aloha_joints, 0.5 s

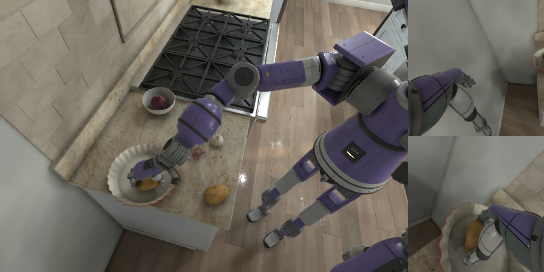R joints 94 30 -114 52 -116 45 -110, 659 -294 47, 2 -1 -100, 90 -44 3, 81, tips 15 1 124, 22 97 125, 4 96 125, -12 91 122. L joints 109 41 -63 101 71 -102 53, 490 150 405, 0 0 -100, -100 0 0, 96, tips 15 12 123, 21 -106 124, 4 -106 125, -13 -107 122. Torso joints 530. Camera 678 55 801, -32 -47 -82, -86 50 5
[1.910, 0.708, -1.097, 1.756, 1.240, -1.773, 0.928, 1.00, 0.015, 0.012, 0.123, 0.021, -0.106, 0.124, 0.004, -0.106, 0.125, -0.013, -0.107, 0.122, 1.646, 0.519, -1.998, 0.906, -2.028, 0.778, -1.918, 0.84, 0.015, 0.001, 0.124, 0.022, 0.097, 0.125, 0.004, 0.096, 0.125, -0.012, 0.091, 0.122, 0.530]

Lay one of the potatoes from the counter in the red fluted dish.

[1.910, 0.706, -1.098, 1.754, 1.239, -1.772, 0.927, 1.00, 0.015, 0.012, 0.123, 0.021, -0.106, 0.124, 0.004, -0.106, 0.125, -0.013, -0.107, 0.122, 1.625, 0.511, -1.999, 0.885, -2.038, 0.754, -1.913, 0.68, 0.016, 0.022, 0.124, 0.020, 0.081, 0.126, 0.004, 0.090, 0.125, -0.012, 0.091, 0.122, 0.530]
